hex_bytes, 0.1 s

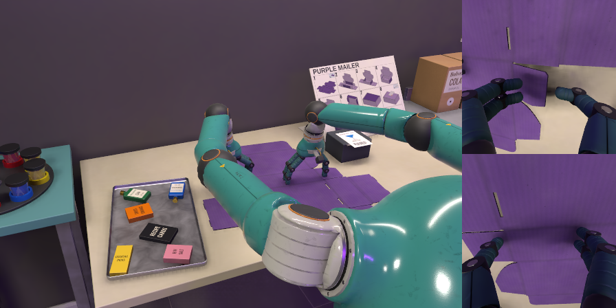R 240 695 1120, -4 99 11, -97 -1 -26, 117, tips 0 -68 145, 12 67 146, -12 66 147. L 5 685 1072, 20 98 4, -95 20 -25, 46, tips 0 32 130, 12 -31 130, -12 -31 131. Base. Camera 713, 0 48 88, 100 1 0

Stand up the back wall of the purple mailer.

80080080080080080030E8008008008008008008008008007F57FE805800800800A26800800800800800800800800800800800800
